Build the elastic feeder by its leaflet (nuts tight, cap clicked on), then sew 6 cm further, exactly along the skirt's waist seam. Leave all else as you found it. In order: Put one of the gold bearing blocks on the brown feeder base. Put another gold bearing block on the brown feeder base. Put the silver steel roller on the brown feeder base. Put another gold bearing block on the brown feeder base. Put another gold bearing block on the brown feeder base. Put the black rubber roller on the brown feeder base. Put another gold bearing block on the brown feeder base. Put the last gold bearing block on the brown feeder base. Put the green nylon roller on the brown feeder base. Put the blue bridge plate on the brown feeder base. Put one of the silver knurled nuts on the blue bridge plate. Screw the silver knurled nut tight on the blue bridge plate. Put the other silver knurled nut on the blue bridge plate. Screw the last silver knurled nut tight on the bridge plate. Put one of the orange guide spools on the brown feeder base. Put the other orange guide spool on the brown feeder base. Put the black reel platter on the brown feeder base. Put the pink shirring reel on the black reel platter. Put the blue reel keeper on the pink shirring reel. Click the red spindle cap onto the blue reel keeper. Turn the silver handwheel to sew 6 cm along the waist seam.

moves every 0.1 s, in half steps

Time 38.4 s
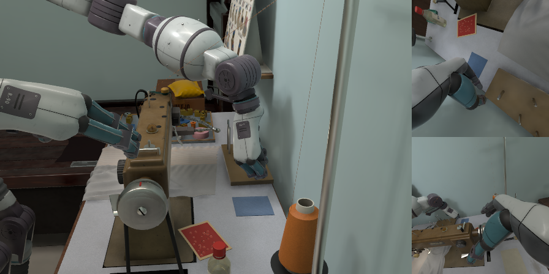C524 R454557385514571569598500480119t521486652i530630654m506630655e330582381 L535619471548579539518448583008t521462653i524422654m508446593e435527537

hold
hold
hold
hold
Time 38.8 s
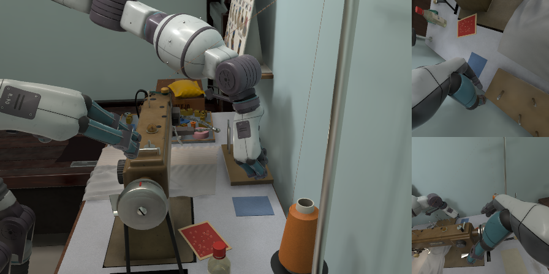C524 R454558385514571569598500480119t521486652i530630654m506630655e330582381 L535619471547579539518448583008t521462653i524422654m508446593e435526537

L499512503
L497524505
L497532505
L501528502
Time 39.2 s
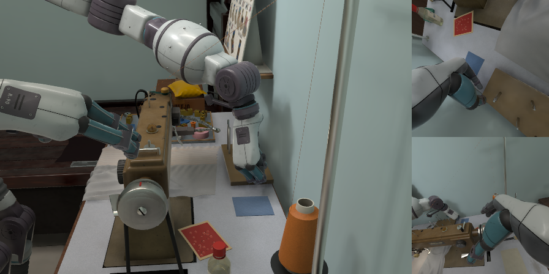C524 R454557385514571569598500480119t521486652i530630654m506630655e330582381 L535624472547579539518448583008t521462653i524422654m508446593e434528536

L500522506
L499512511
L502502520
L502500525498500501500
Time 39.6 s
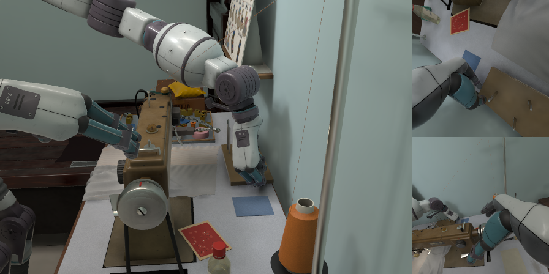C524 R454557385514571569598500480119t521486652i530630654m506630655e330581381 L535626474547579539518448584009t521462653i523419655m508446593e434529537

L504500530i500502500
L504500539e504494532
L508504550i501509499e506494536
L512508561i502513498
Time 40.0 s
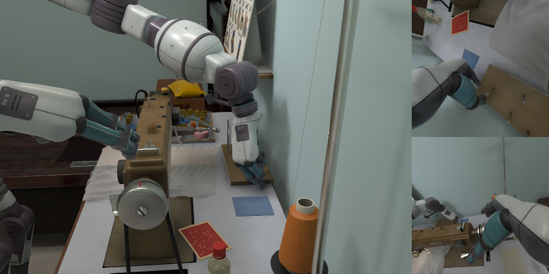C524 R454558384514571569598500480119t521486652i530630654m506630655e329581381 L535624478547580536519450585016t521462653i521405656m508446593e435528543

L513514571i503521497
L516516579i504527496
L514518582i505535495
L513516578i506540494
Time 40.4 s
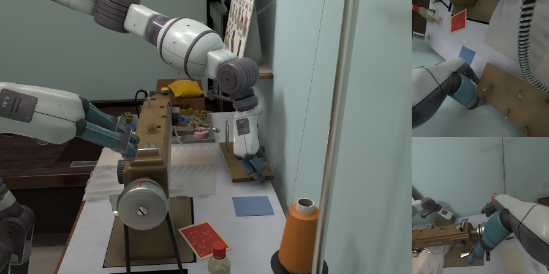C524 R454558384514570570598500480119t521486652i530630654m506630655e329581381 L536624485547581534519452586020t521462653i520399657m508446593e435529551

L510516562i507544492
Li507546490
Li507545488
Li507540487
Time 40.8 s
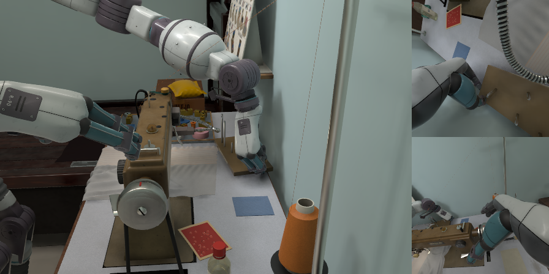C524 R455558385514571569598500480119t521486652i530630654m506630655e330582381 L537626490547580536518451585009t521462653i523421656m508446593e435530554

L501498523i506534487
hold
Li505527488
Li504524489
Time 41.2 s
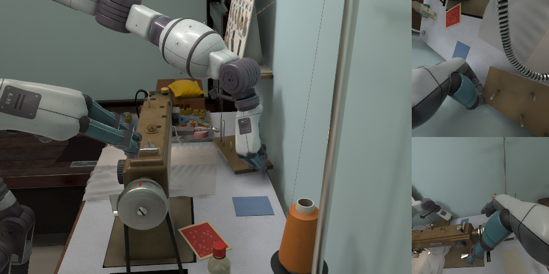C524 R454557384514571569598500480119t521486652i530630654m506630655e330581381 L537625491547580537518450585003t521462653i525432653m508446593e435529553

L497504516i503518491
L496504506i503515493
L494504494i502513494
L493500485i502510495
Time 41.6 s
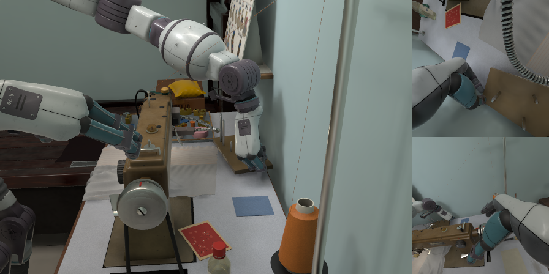C524 R454558385514571569598500480119t521486652i530630654m506630655e330581381 L537626489547580538518449584000t521462653i526438650m508446593e435529552

L495492485i501505498
L496468493i499493503
L494444506i497482506
L486420534i497483505e514454586
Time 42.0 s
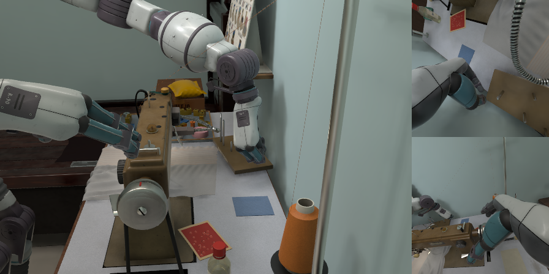C524 R454557385514571569598500480119t521486652i530630654m506630655e330581381 L535617489547579538518449584004t521462653i525429652m508446593e436526555

L472410556i498489503e509448611
L464416564499494504500e502456609
L457438561497486509500e496468590
L444458561495470516500
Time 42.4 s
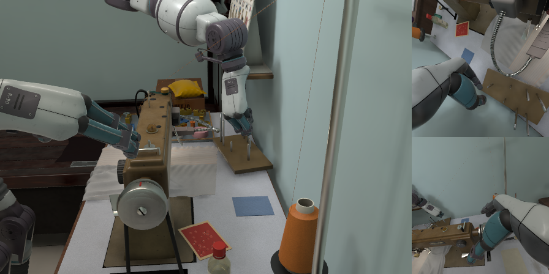C524 R454558385514571569598500480119t521486652i530630654m506630655e329582382 L527601502542581541514450586008t521462653i524423654m508446593e437517578

L430460563493454523500t500502500i499497500
L411474563487442532500
L399484565482432535500e464504594
L396488566478428537500e453508606
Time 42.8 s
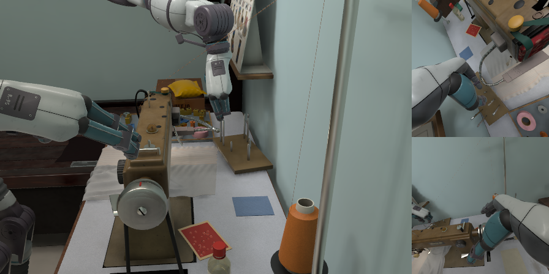C524 R454557385514571569598500480119t521486652i530630654m506630655e329581382 L505595516504591542484460590011t521464653i523420654m508446593e431516598

L396490568474428536500e439514615
L395500571471428533500
L397504576468430530500
L395512585465434526500
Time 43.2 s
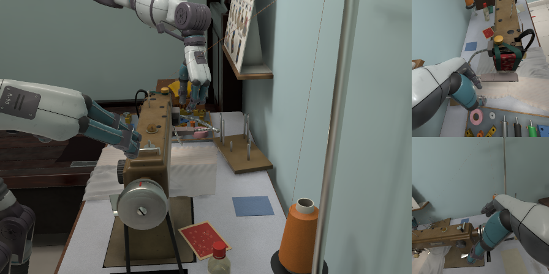C524 R454558385514571569598500480119t521486652i530630654m506630655e330582381 L482595531468594513446471579011t521464653i523420654m508446593e414519625

L396520593463436523500e363512634
L400522600464440518500e352496627
L406524603463444514500e344484615
L408532604463446510500
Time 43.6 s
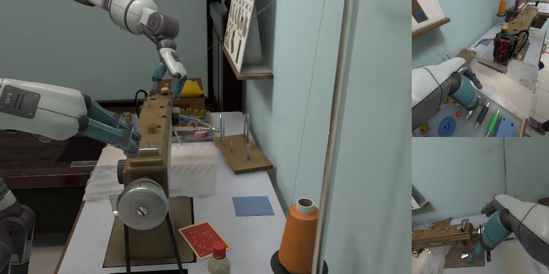C524 R454557385514571569598500480119t521486652i530630654m506630655e329581382 L460600550461588472419482556011t521464653i523420654m508446593e383519652

L412536605465450508500
L418536597468456504500
L428532587471462501500
L438528575475468502500
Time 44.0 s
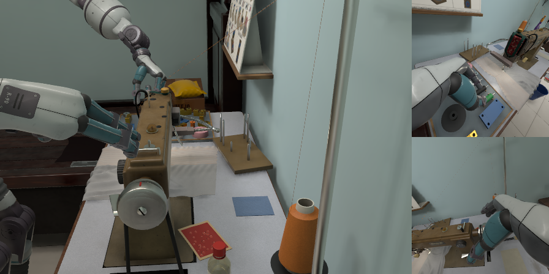C524 R454557385514571569598500480119t521486652i530630654m506630655e329581382 L444606569472577443406490532011t521464653i523420654m508446593e355511667

L459522556483476499500
L473516539489484499500
L476514529491488499500
L478512528491488499500e475484508
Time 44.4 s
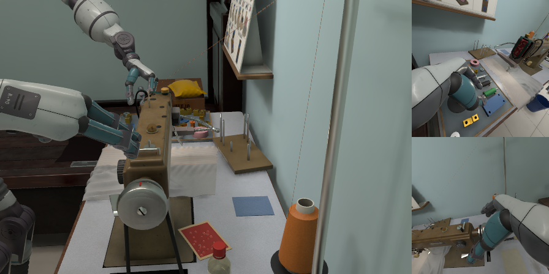C524 R454557385514571569598500480119t521486652i530630654m506630655e329581382 L438609577481572433402493521011t521464653i523420654m508446593e344507670

L478512528491488499500
L478512530491488499500
L476512529491488499500
L483510518491490499500
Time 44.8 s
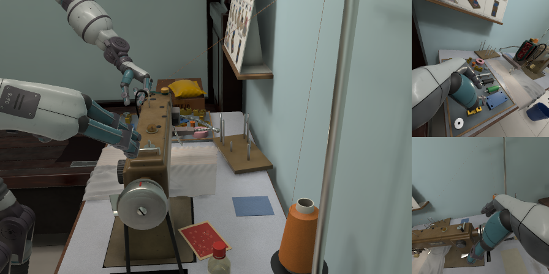C524 R454557385514571569598500480119t521486652i530630654m506630655e330582381 L433611583488568427401495512011t521464653i523420654m508446593e338505671

L490508509493492498500e472518499
L494508508496494499500e470524497
L492508513496494499500e468520498
L491506511496494499500e470520497
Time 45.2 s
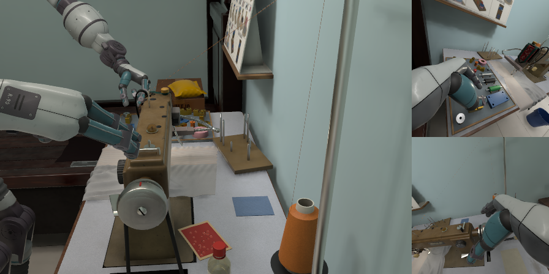C524 R454558385514571569598500480119t521486652i530630654m506630655e330581381 L432612585492565424400496508011t521464653i523420654m508446593e332509671

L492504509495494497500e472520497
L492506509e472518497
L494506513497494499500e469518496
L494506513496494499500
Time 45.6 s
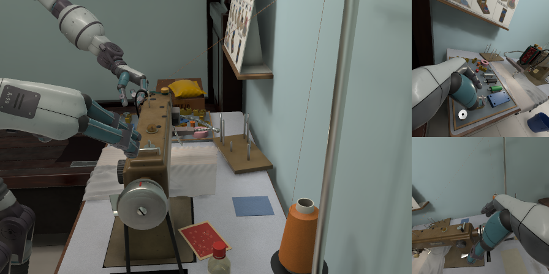C524 R454557385514571569598500480119t521486652i530630654m506630655e330581381 L430613587496563422400498504011t521464653i523420654m508446593e326512670

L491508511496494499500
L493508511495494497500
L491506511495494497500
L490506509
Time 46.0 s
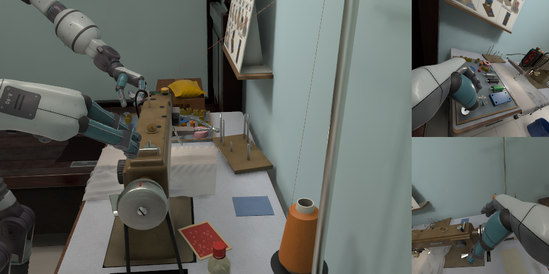C524 R454557385514571569598500480119t521486652i530630654m506630655e330581382 L429615590500560420400499500011t521464653i523420654m508446593e320516669

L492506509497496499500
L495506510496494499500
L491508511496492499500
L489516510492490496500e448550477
